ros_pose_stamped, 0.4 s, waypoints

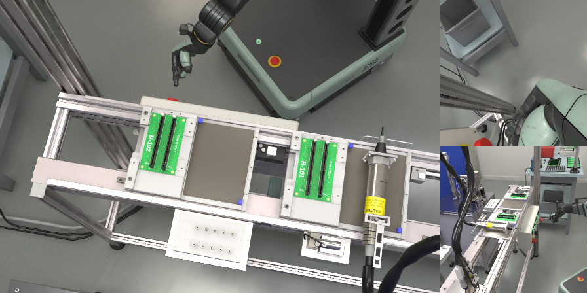R 607 89 656, 63 53 -57, 8 -77 -63, 0, tips 21 44 80, 18 48 124, 6 43 74, -10 40 67. Camera 841 668 1985, -16 -26 -95, -82 57 -1
pose: {position: {x: 0.6072, y: 0.0891, z: 0.6557}, orientation: {x: -0.884, y: 0.075, z: -0.326, w: 0.327}}
gripper: {position: 0.0000}
thumb: {thumb_x: 0.0213, thumb_y: 0.0436, thumb_z: 0.0805}
index: {index_x: 0.0177, index_y: 0.0475, index_z: 0.1245}
middle: {middle_x: 0.0059, middle_y: 0.0434, middle_z: 0.0744}
ring: {ring_x: -0.0099, ring_y: 0.0397, ring_z: 0.0666}

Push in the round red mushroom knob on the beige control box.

pose: {position: {x: 0.6363, y: 0.1169, z: 0.6483}, orientation: {x: -0.885, y: 0.075, z: -0.325, w: 0.326}}
thumb: {thumb_x: 0.0213, thumb_y: 0.0437, thumb_z: 0.0805}
index: {index_x: 0.0173, index_y: 0.0484, index_z: 0.1241}
middle: {middle_x: 0.0059, middle_y: 0.0434, middle_z: 0.0743}
ring: {ring_x: -0.0099, ring_y: 0.0397, ring_z: 0.0665}
